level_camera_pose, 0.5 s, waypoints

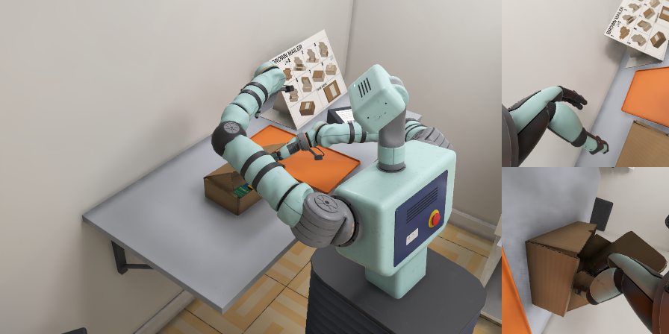R 68 1007 1454, -73 51 46, -59 -11 -80, 0, tips 12 33 103, 17 42 103, 5 44 102. L 5 814 1456, -13 99 11, 43 16 -89, 70, tips 12 2 105, 18 -81 105, 4 -81 105. Base. Camera 1098, 0 59 81, 100 0 0
R517752614427551546441489420000t500500500i500500500m500500500 L501703614487599511543516411070t500500500i500500500m500500500 B500500500

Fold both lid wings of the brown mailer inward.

R516748615436566538440487421000t501524487i499482489m500494498 Lt500499500
